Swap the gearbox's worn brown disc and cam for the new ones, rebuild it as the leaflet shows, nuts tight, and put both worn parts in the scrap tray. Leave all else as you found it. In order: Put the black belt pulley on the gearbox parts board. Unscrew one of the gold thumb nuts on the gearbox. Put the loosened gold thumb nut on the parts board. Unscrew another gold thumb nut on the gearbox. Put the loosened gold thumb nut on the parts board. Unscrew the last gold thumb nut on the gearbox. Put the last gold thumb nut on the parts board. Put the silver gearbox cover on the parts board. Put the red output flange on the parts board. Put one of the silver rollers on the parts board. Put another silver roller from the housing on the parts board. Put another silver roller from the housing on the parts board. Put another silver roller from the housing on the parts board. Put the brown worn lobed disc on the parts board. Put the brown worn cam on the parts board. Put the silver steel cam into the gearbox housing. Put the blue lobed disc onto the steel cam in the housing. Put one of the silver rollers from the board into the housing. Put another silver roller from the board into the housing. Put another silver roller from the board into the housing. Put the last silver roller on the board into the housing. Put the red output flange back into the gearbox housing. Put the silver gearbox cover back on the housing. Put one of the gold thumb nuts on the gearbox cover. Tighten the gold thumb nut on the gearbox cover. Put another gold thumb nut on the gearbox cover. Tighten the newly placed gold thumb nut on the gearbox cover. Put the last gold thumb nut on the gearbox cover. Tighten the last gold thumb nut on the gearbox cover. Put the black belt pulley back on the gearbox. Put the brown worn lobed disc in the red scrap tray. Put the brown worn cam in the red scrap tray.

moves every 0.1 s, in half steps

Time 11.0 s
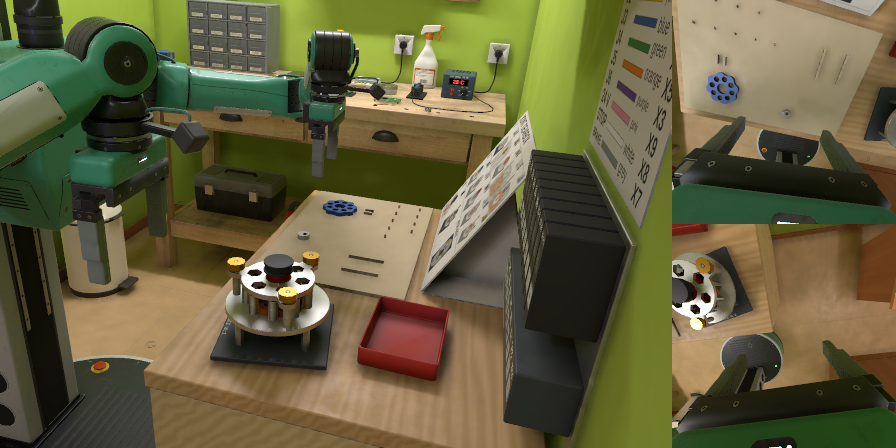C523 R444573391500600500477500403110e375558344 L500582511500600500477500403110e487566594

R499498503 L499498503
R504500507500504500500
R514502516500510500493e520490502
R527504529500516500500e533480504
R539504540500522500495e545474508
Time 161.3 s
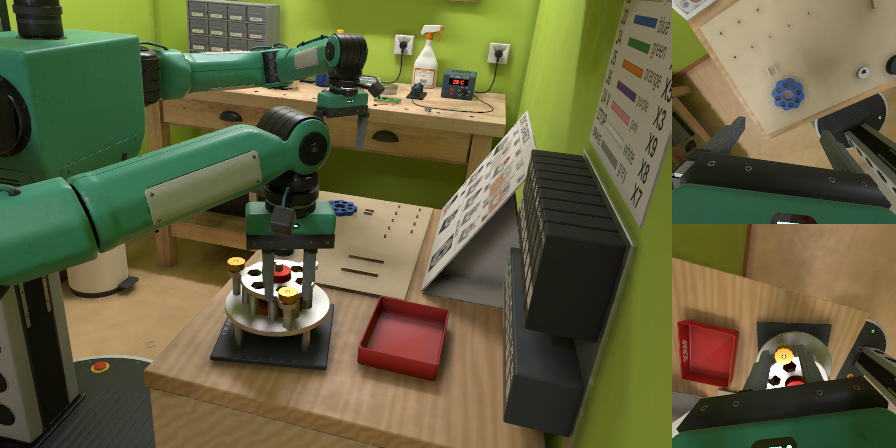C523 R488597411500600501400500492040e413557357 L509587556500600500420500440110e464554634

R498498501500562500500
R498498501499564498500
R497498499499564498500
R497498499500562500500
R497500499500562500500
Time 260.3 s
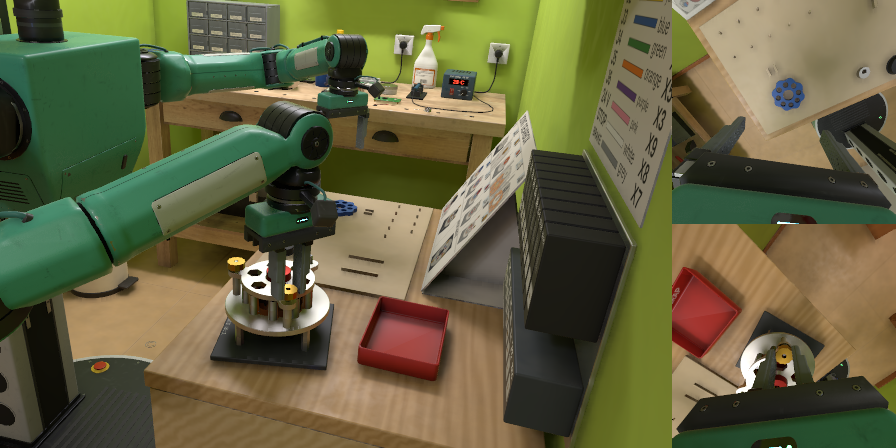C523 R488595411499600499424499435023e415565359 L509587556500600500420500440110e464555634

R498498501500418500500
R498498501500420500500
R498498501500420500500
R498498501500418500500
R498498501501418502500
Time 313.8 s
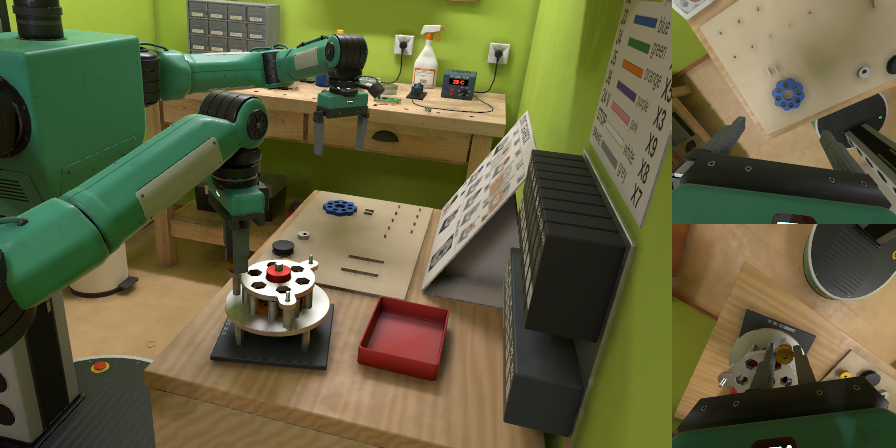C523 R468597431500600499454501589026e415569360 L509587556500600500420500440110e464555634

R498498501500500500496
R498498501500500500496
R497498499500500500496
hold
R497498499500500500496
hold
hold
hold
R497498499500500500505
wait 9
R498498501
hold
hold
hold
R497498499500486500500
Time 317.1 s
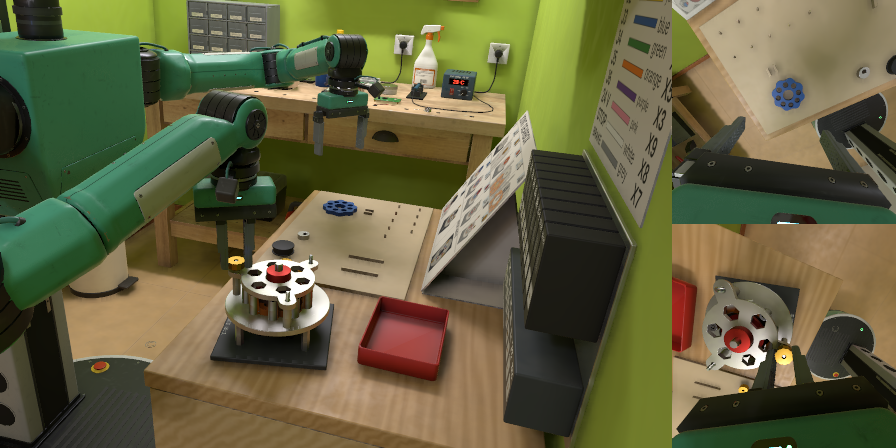C523 R468597431501600500405501469023e415569360 L509587556500600500420500440110e464555634

R498498501499418498500
R498498501500420500500
R498498501500420500500
R498498501500418500500
R498498501500418500500
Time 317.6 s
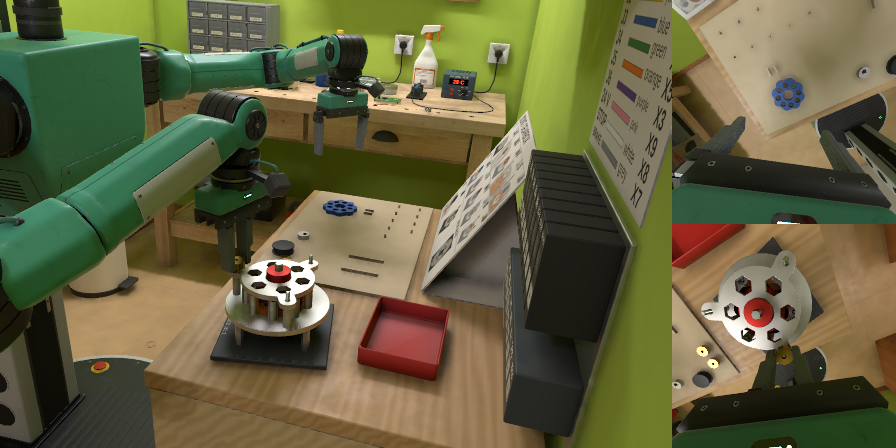C523 R468597431501600501451501413024e414569359 L509587556500600500420500440110e464555634

R498498501500418500500
R498498501500418500500
R498498501500418500500
R498498501500418500500
R498498501499418498500
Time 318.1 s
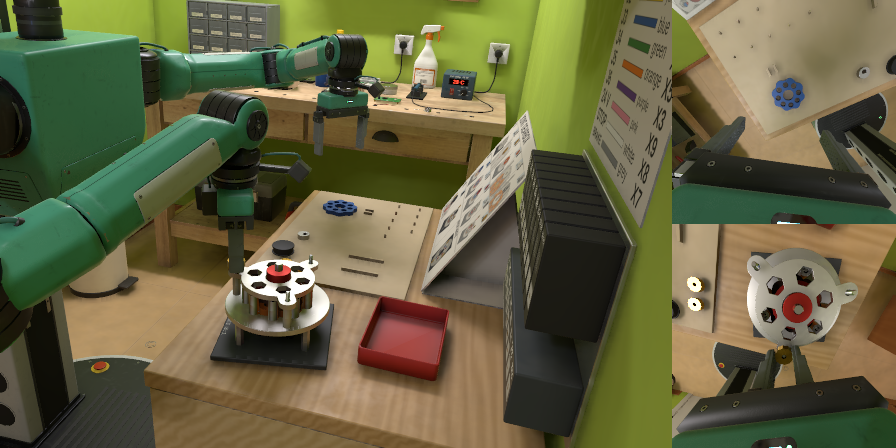C523 R468597431500600501524501403024e414569359 L509587556500600500420500440110e464555634

R498498501499434498500
R498498501500466500500
R498498501500490500500
hold
hold
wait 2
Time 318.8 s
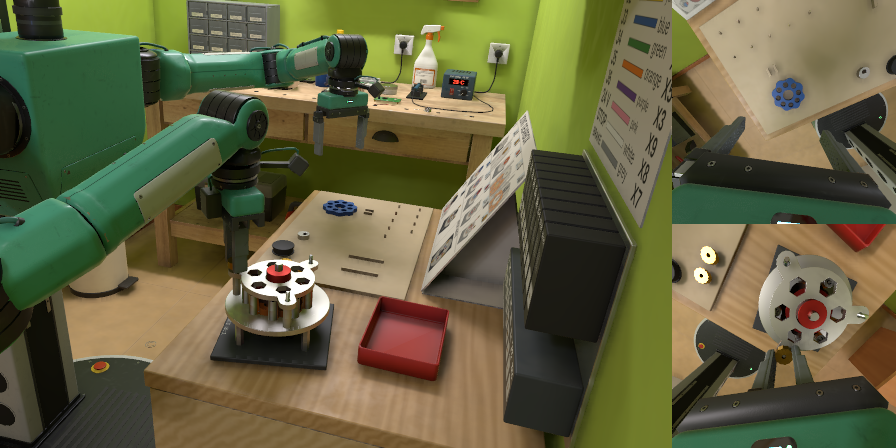C523 R468597431500600501546501411023e414569359 L509587556500600500420500440110e464555634

R498496501e499488498
hold
R498498501e503504501
hold
hold
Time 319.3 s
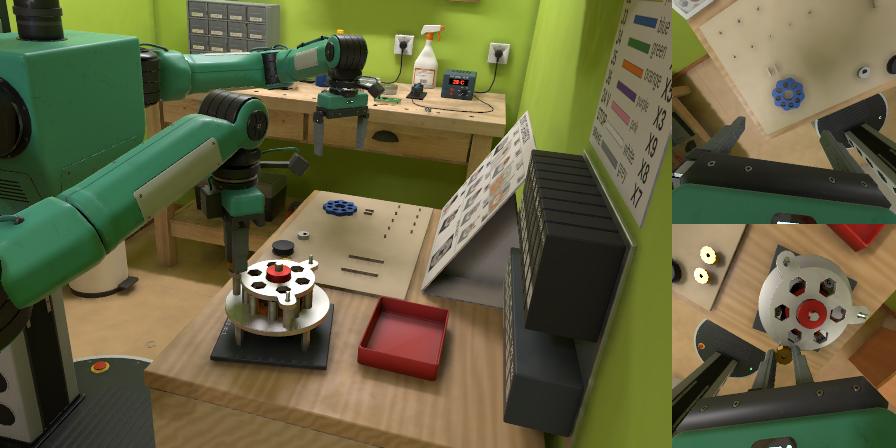C523 R468597431500600501545501411023e414568359 L509587556500600500420500440110e464555634

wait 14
R498498501500500500516
hold
hold
hold
hold
hold
hold
hold
hold
hold
hold
hold
hold
hold
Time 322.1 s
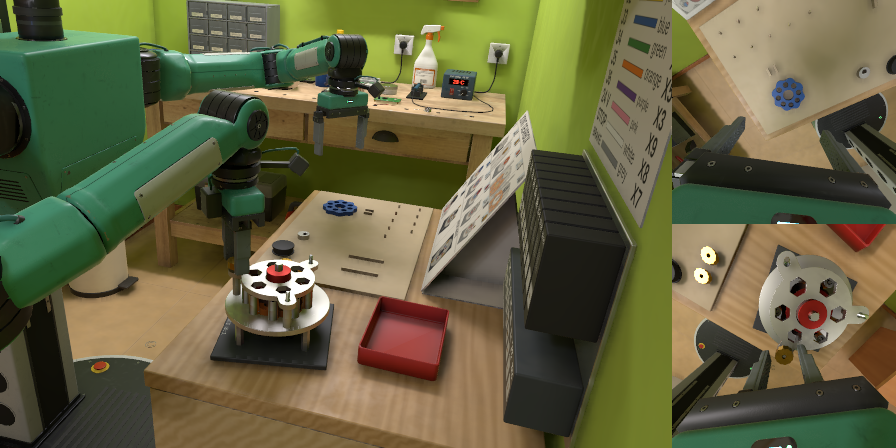C523 R468597431500600501545501411039e415568359 L509587556500600500420500440110e464555634

R497498499500512500500
R497498499500536500500
R498500501500556500500
R498500501500562500500
R498498501500562500500
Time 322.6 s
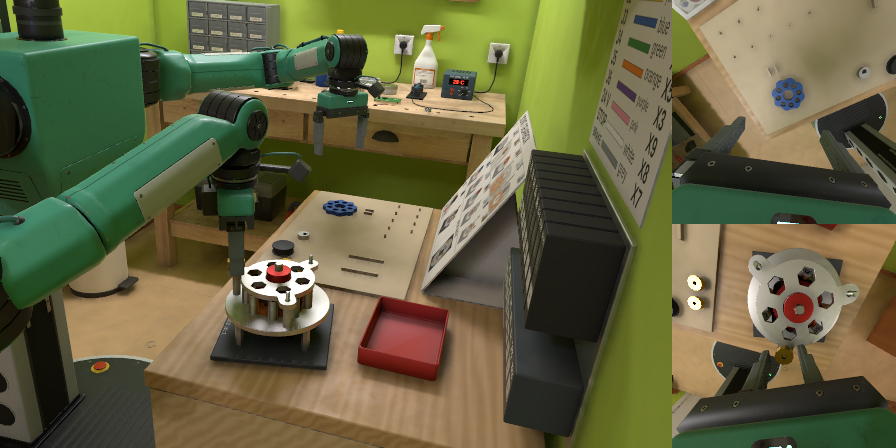C523 R468597431500600501513501401039e415568359 L509587556500600500420500440110e464555634

R497498499500564500500
R497498499500564500500
R498498501500562500500
R498500501500562500500
R500500500501564497500
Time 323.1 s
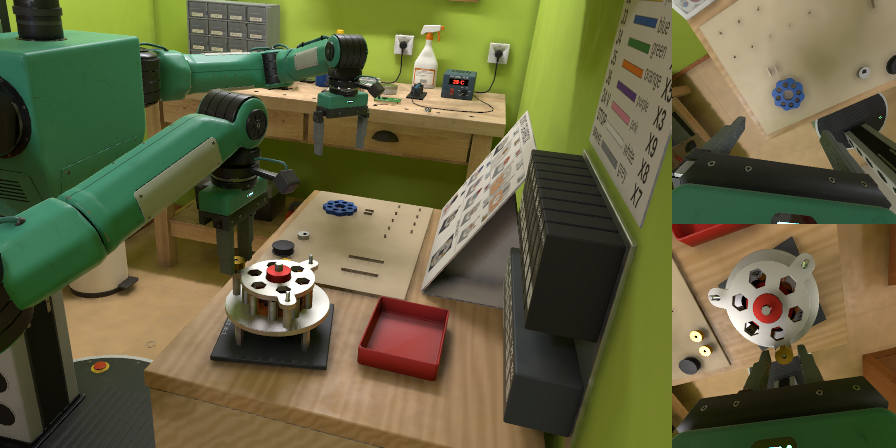C523 R468597431501600501456501410039e415569360 L509587556500600500420500440110e464555634

R499498498501564497500
R497498499500562500500
R498498501501562502500
R498498501500564500500
R498498501500564500500
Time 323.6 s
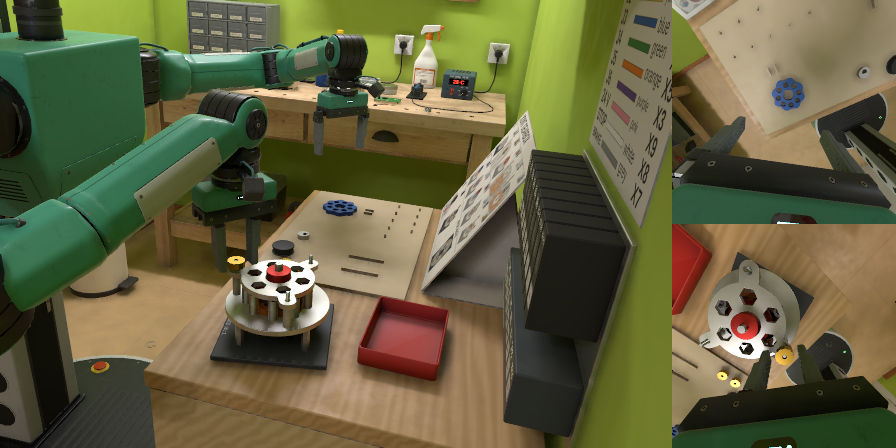C523 R468597431501600500417501444039e415569360 L509587556500600500420500440110e464555634

R496500501500562500500
R498500501500562500500
R497498499500564500500
R497498499500564500500
R497498499499562498500
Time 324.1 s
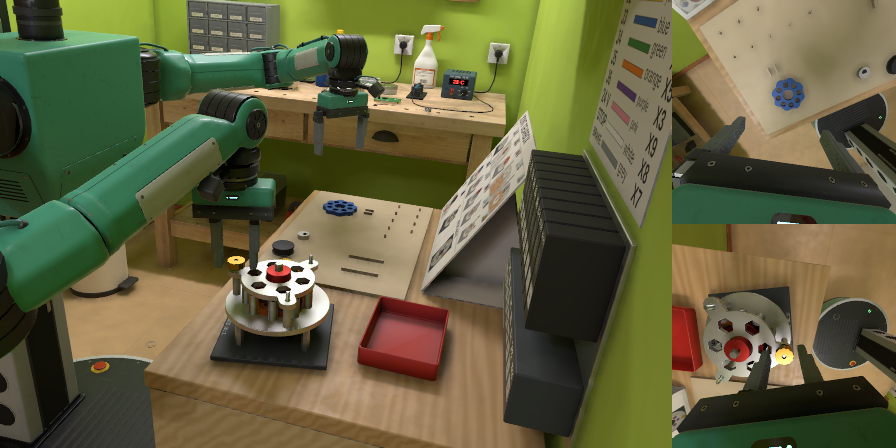C523 R468597431501600500400501505039e415570360 L509587556500600500420500440110e464555634

R498498501499562498500
R498498501502564499500
R497498499502564499500
R497498499500562500500
R497498499500562500500
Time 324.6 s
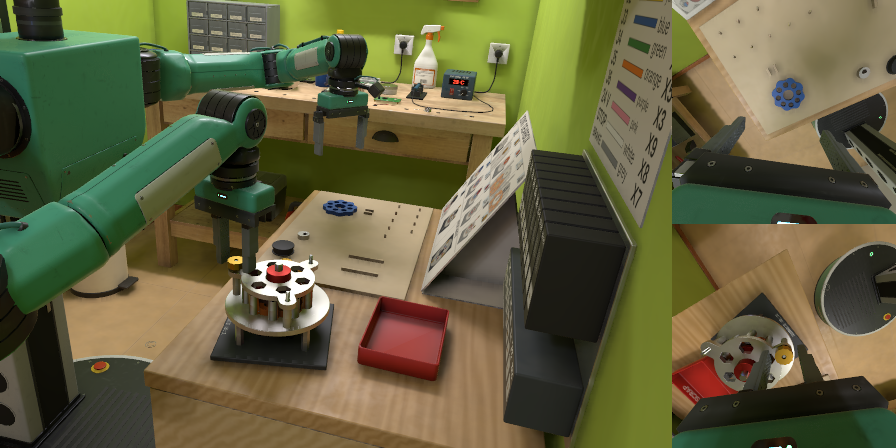C523 R468597431501600499419501559039e415570360 L509587556500600500420500440110e464555634

R497500499500564500500
R497500499500564500500
R498498501500552500500
R500498500500526500500
hold
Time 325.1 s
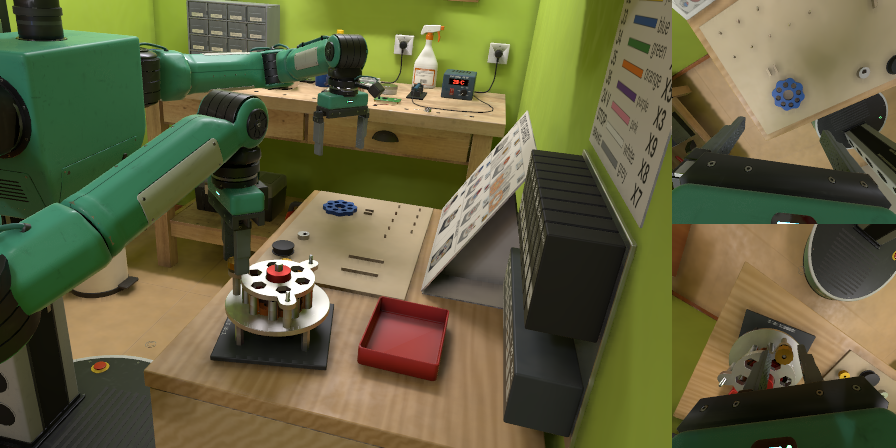C523 R468597431500600499455501589039e416571360 L509587556500600500420500440110e464555634

hold
hold
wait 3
R498498501500500500496
hold
R497498499500500500496
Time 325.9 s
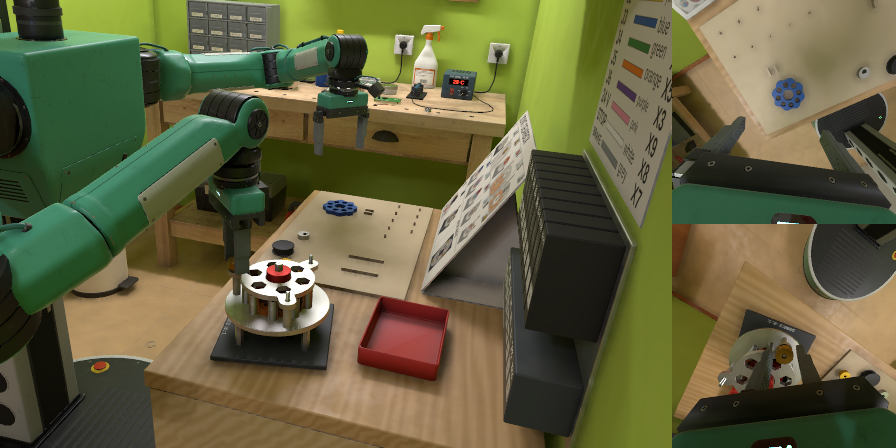C523 R468597431500600499454501589035e416571361 L509587556500600500420500440110e464555634

hold
R497498499500500500496
hold
R498498501499500498496
hold
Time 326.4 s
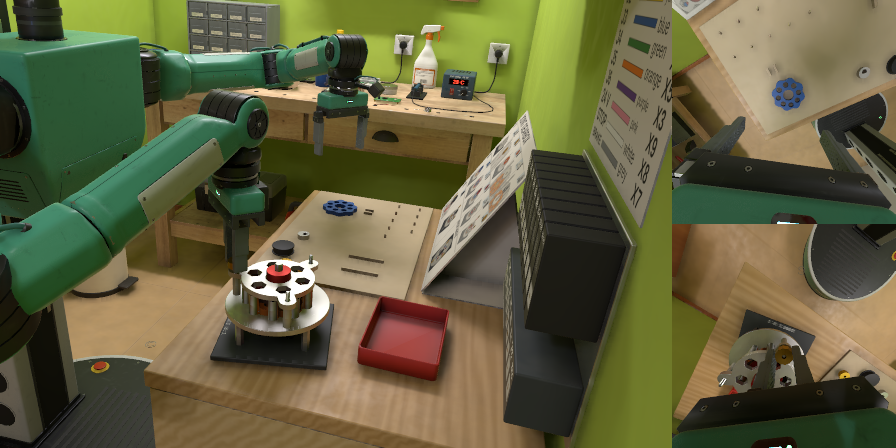C523 R468597431500600499454501589024e416571360 L509587556500600500420500440110e464555634

R497500499500502500496
hold
R497500499500500500496
hold
R497498499500500500505
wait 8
R498498501
hold
hold
hold
hold
hold
hold
hold
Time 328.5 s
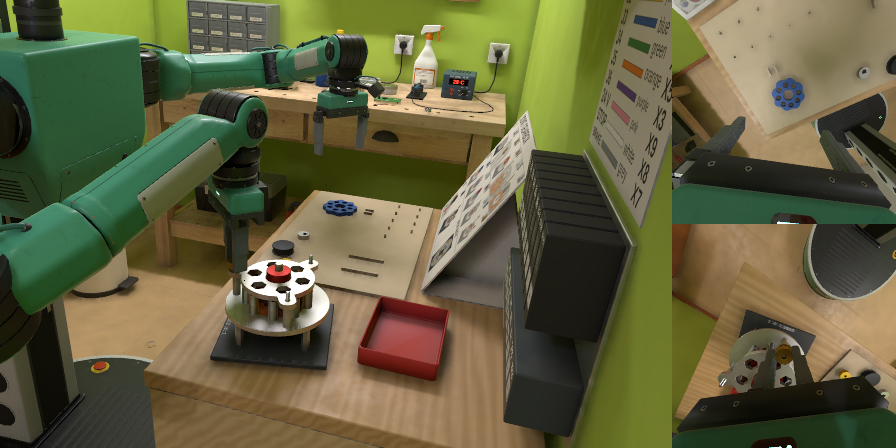C523 R468597431500600499455501589024e416571361 L509587556500600500420500440110e464555634

R498498501500484500500
R498498501500454500500
R498498501500428500500
R498498501500420500500
R498498501500418500500
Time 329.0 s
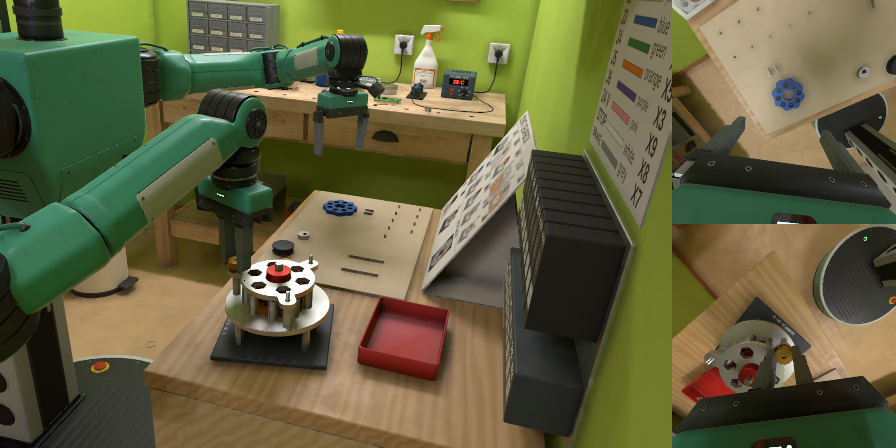C523 R468597431501600499421501561024e415571360 L509587556500600500420500440110e464555634

R498498501500418500500
R498498501500418500500
R498498501500418500500
R498498501500418500500
R498498501500420500500
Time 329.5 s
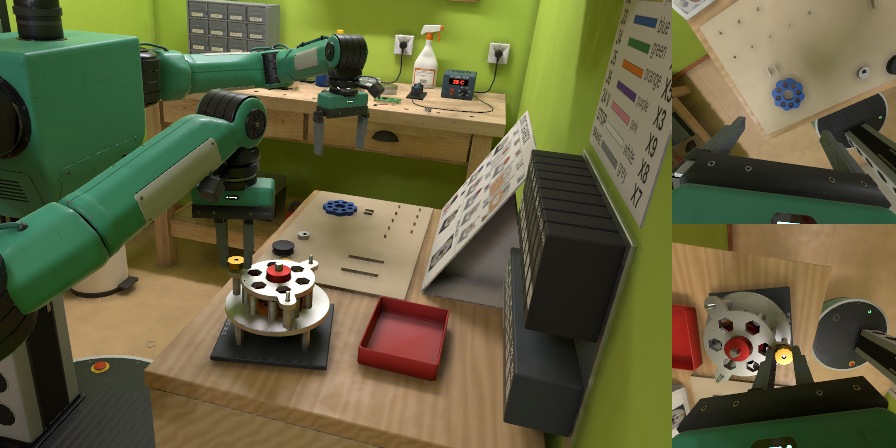C523 R468597431501600500400501491024e415570360 L509587556500600500420500440110e464555634

R498498501500420500500
R498498501500418500500
R498498501499418498500
R498498501499418498500
R498498501500418500500
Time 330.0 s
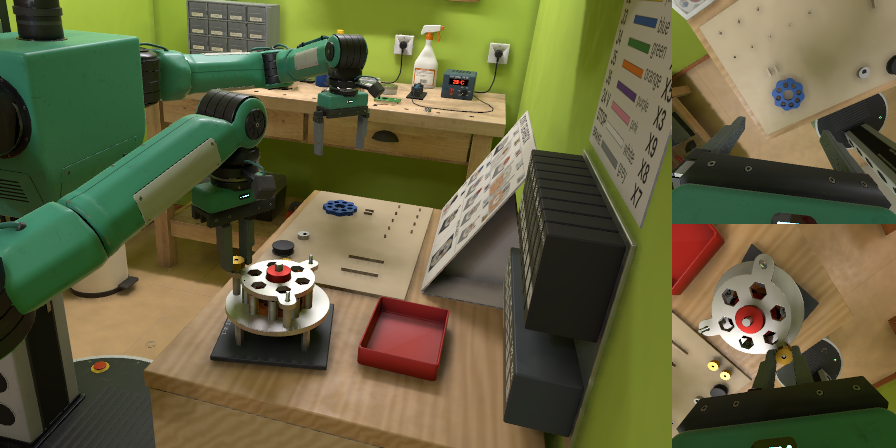C523 R468597431501600501433501426024e415570360 L509587556500600500420500440110e464555634

R498498501500418500500
R498498501500418500500
R498498501500418500500
R498498501500418500500
R498498501500420500500
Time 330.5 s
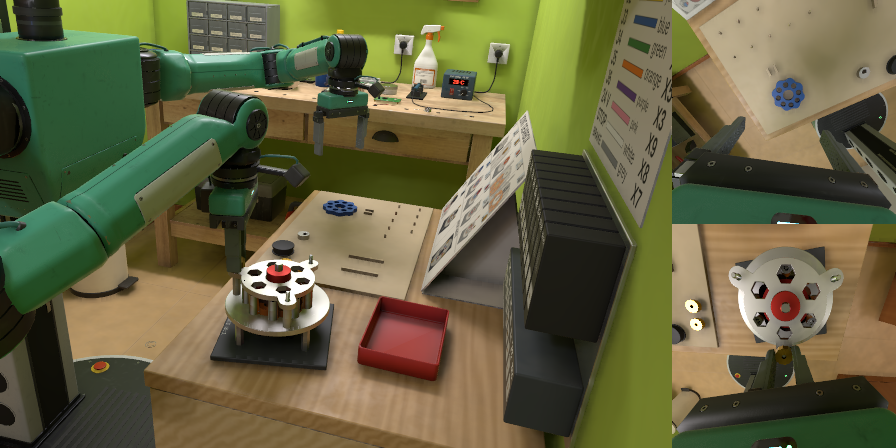C523 R468596431500600501502501400024e415570360 L509587556500600500420500440110e464555634

R498498501499420498500
R498498501499434498500
R498498501500464500500
hold
hold
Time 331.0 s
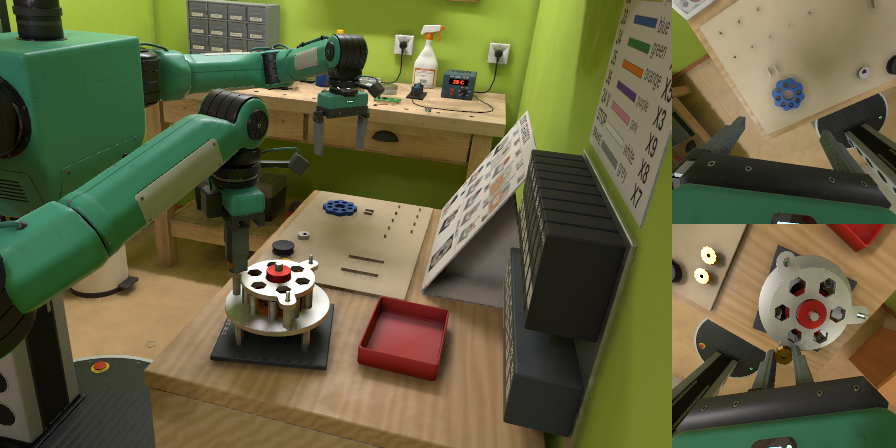C523 R468596431500600501545501411024e415570360 L509587556500600500420500440110e464555634

hold
R498498501500500500500
Re502492499
R498496501
Re499486498
R498498501e503502501
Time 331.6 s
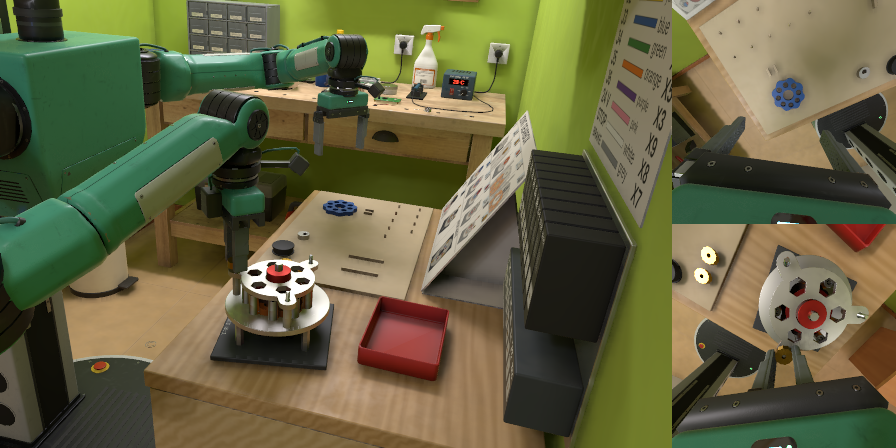C523 R468596431500600501545501411024e415568359 L509587556499600500420500440110e464555634

hold
L498500501
hold
hold
hold
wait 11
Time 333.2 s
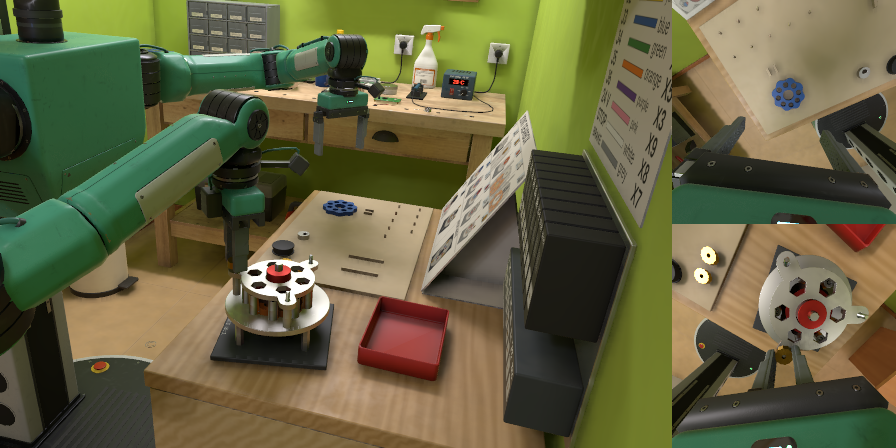C523 R468596431500600501545501411024e415569360 L509587556500600500420500440110e464556634

R498498501500500500516
hold
hold
hold
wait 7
R497498499500506500500
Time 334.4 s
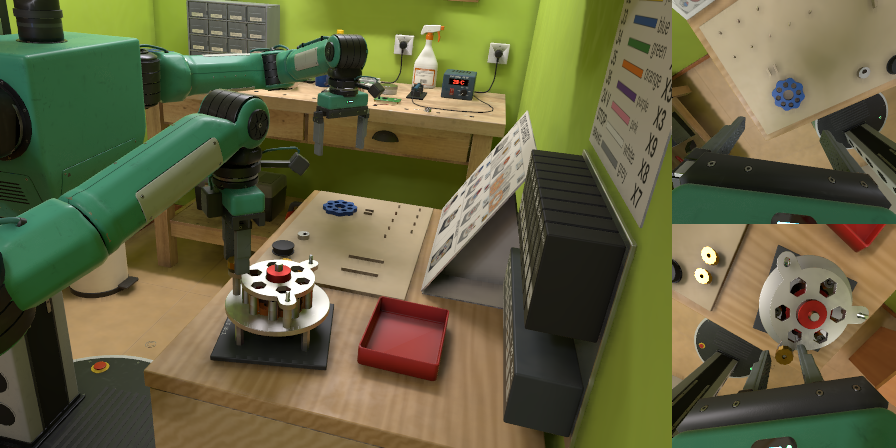C523 R468596432500600501545501411040e415569360 L509587556500600500420500440110e464556634

R497498499500528500500
R498500501500550500500
R498500501500562500500
R498498501500564500500
R497498499500564500500
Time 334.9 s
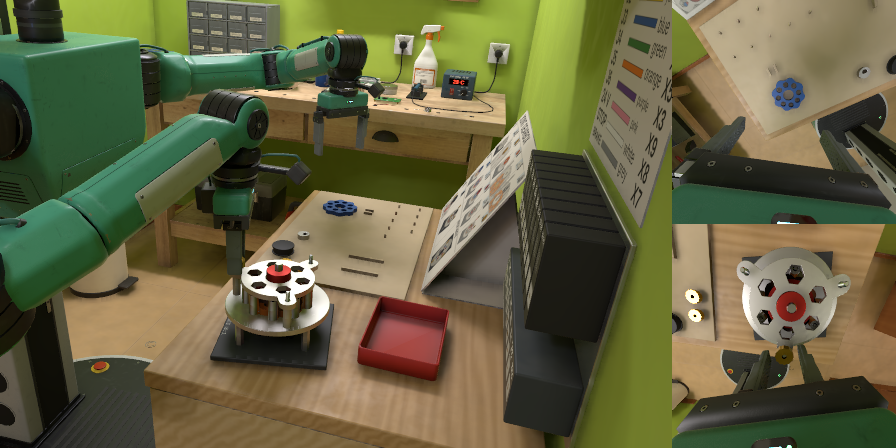C523 R468596432500600501498501400040e415569360 L509587556500600500420500440110e464556634

R497498499500562500500
R497498499499562498500
R498498501499564498500
R498498501502564499500
R500498500502562499500
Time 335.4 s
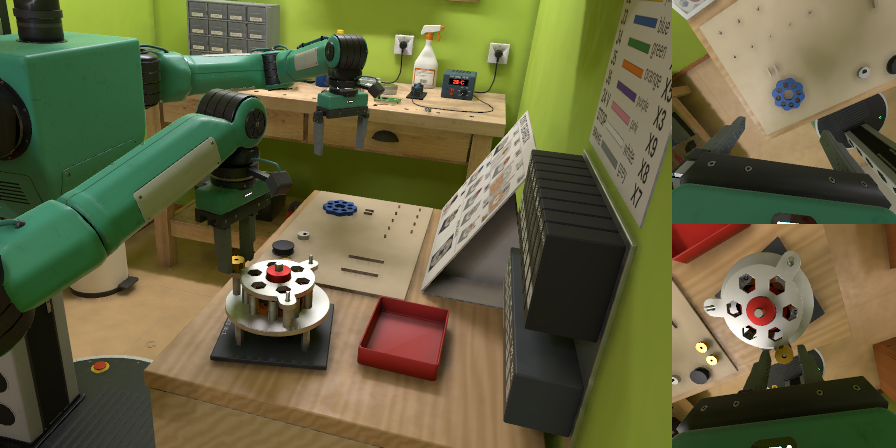C523 R468596432501600501444502417040e415570360 L509587556500600500420500440110e464556634

R499500498500562500500
R497500499500564500500
R498498501500564500500
R498498501500562500500
R498498501500562500500
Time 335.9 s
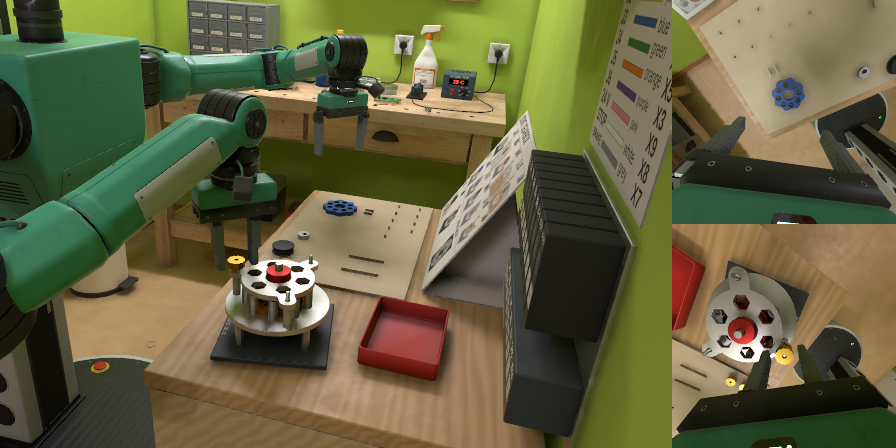C523 R468596431501600500408501461040e415570360 L509587556500600500420500440110e464556634

R497498499500564500500
R497498499502564499500
R497500499502562499500
R498500501500562500500
R498498501500564500500
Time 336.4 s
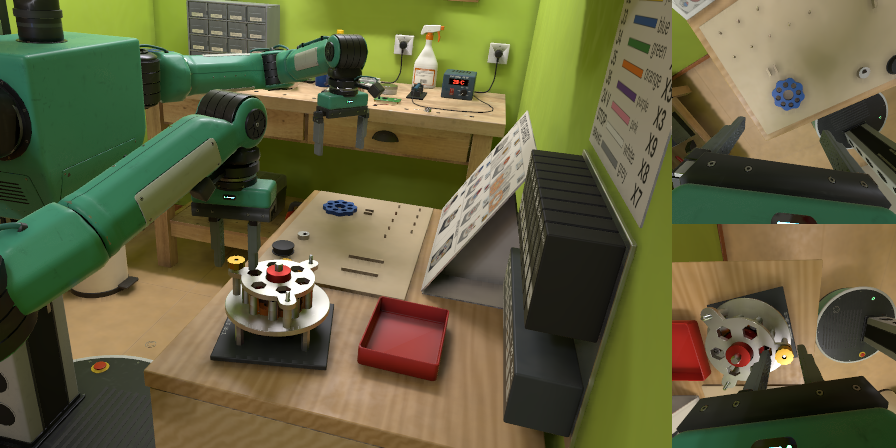C523 R468597431501600500402501518040e415571360 L509587556500600500420500440110e464556634

R498498501500564500500
R497498499500562500500
R498498501500562500500
R498498501500564500500
R497500499500564500500
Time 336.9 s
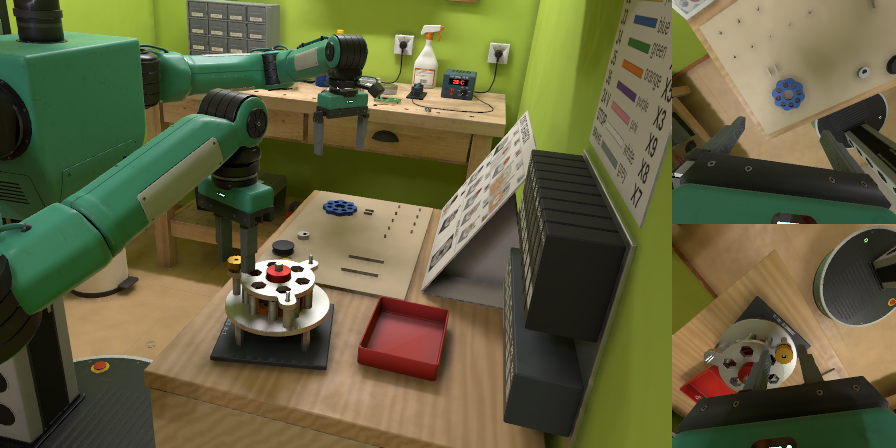C523 R468596432501600499428501570040e416571360 L509587556500600500420500440110e464556634

R497498499500564500500
R497498499500556500500
R497498499499534498500
hold
R498498501500502500500
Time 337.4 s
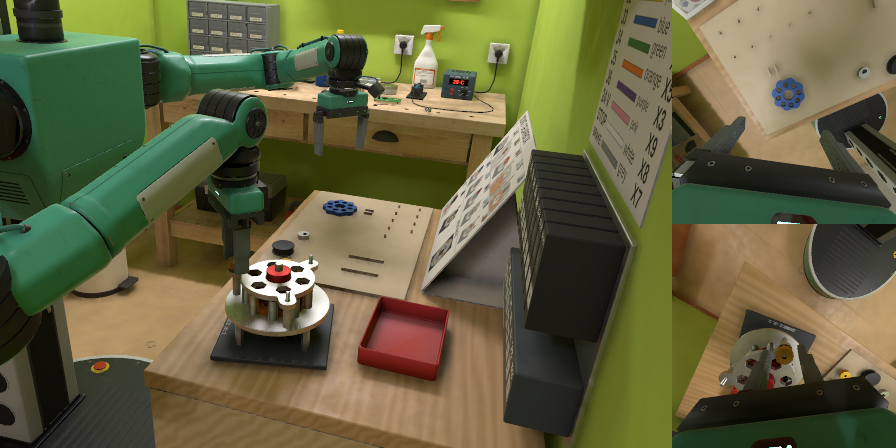C523 R468596431501600499455502589040e416571360 L509587556500600500420500440110e464556634

hold
hold
hold
hold
R496498499500500500496
hold
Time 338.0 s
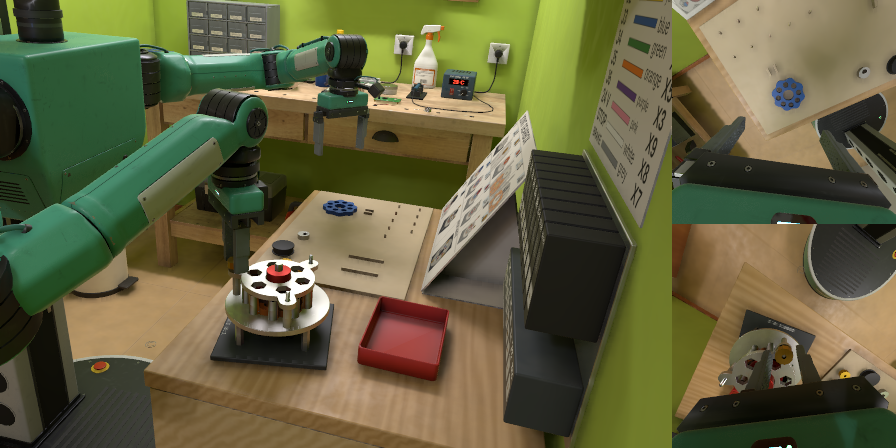C523 R468596431501600499455501589036e416571361 L509587556500600500420500440110e464556634

R498498501500500500496
hold
R498500501500500500496
R497500499
R497498499500500500496
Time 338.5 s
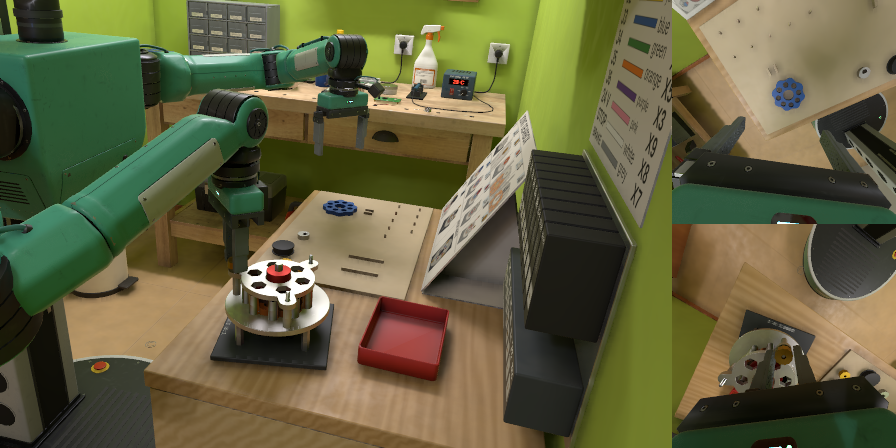C523 R468597431500600499455501589024e416571361 L509587556500600500420500440110e464556634

hold
R498498501499500498496
hold
R498498501500500500496
hold
R498498501500500500505
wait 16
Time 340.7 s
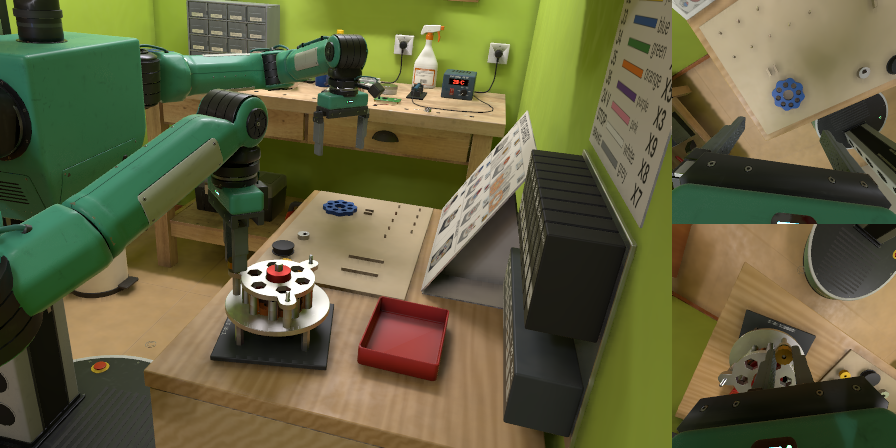C523 R468597431501600499455501589024e416571361 L509587556500600500420500440110e464556634

R497498499500492500500
R497498499500462500500
R497498499500434500500
R497498499500422500500
R498498501500420500500
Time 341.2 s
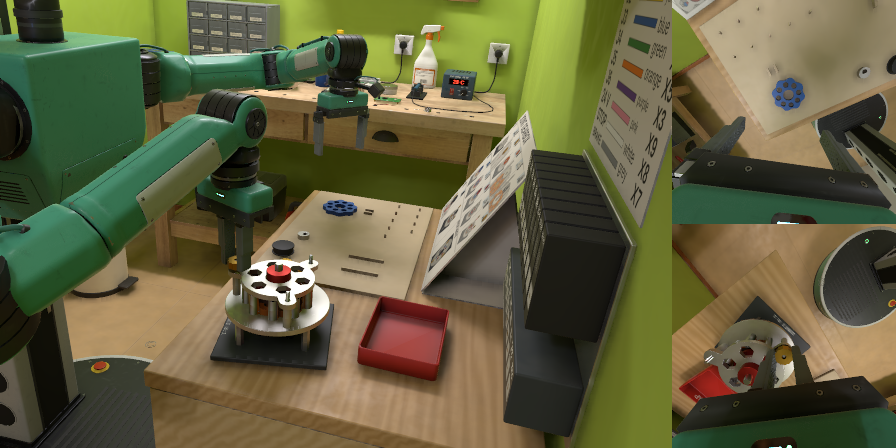C523 R468597431501600499419501559024e415571360 L509587556500600500420500440110e464556634

R498498501500418500500
R498498501500418500500
R498498501500418500500
R497498499500418500500
R497498499500418500500
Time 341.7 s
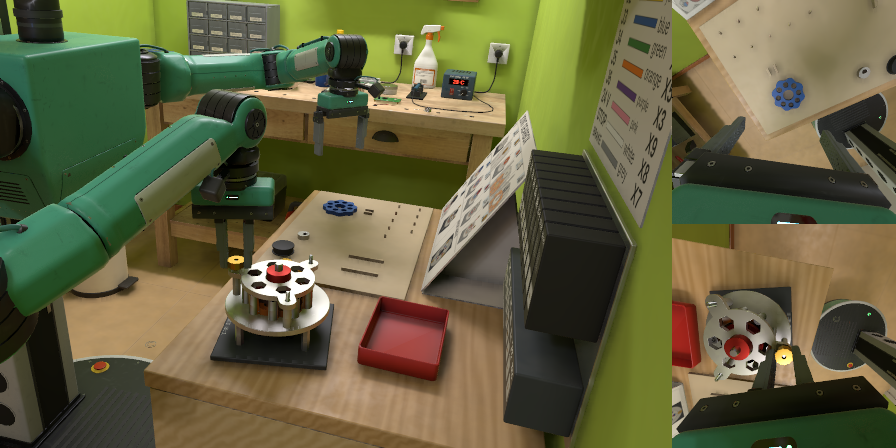C523 R468596431501600500401501488024e415571360 L509587556500600500420500440110e464556634

R498498501500418500500
R498498501500418500500
R498498501499420498500
R498498501499420498500
R498498501500418500500
